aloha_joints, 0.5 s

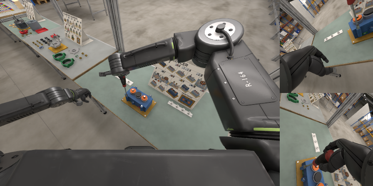R joints 103 3 -109 97 62 -71 97, 499 103 1146, 0 -1 -100, 99 11 0, 35, tips 12 15 104, 21 63 106, 5 62 105, -8 35 48, -18 35 43. L joints 39 87 -66 127 41 -42 50, 421 324 1042, 0 0 -100, -99 17 0, 10, tips 13 -24 105, 13 -56 106, 5 -37 62, -9 -34 55, -18 -33 50. Torso joints 894. Base. Head 0 56. Camera 125 4 1552, 56 0 -83, 0 -100 0
[0.680, 1.511, -1.149, 2.213, 0.724, -0.737, 0.876, 0.12, 0.013, -0.024, 0.105, 0.013, -0.056, 0.106, 0.005, -0.037, 0.062, -0.009, -0.034, 0.055, -0.018, -0.033, 0.050, 1.798, 0.051, -1.900, 1.691, 1.086, -1.245, 1.689, 0.43, 0.012, 0.015, 0.104, 0.021, 0.063, 0.106, 0.005, 0.062, 0.105, -0.008, 0.035, 0.048, -0.018, 0.035, 0.043, 0.894, 0.000, 0.000, 0.000, 0.000, 0.976]

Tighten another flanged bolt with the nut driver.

[0.680, 1.512, -1.149, 2.211, 0.728, -0.734, 0.873, 0.12, 0.013, -0.023, 0.105, 0.013, -0.055, 0.106, 0.005, -0.036, 0.062, -0.009, -0.034, 0.055, -0.018, -0.033, 0.050, 1.675, 0.260, -1.797, 1.574, 1.653, -0.728, 0.034, 0.47, 0.012, 0.013, 0.104, 0.021, 0.065, 0.106, 0.005, 0.063, 0.105, -0.008, 0.035, 0.054, -0.017, 0.032, 0.048, 0.893, 0.000, 0.000, 0.000, -0.002, 0.976]
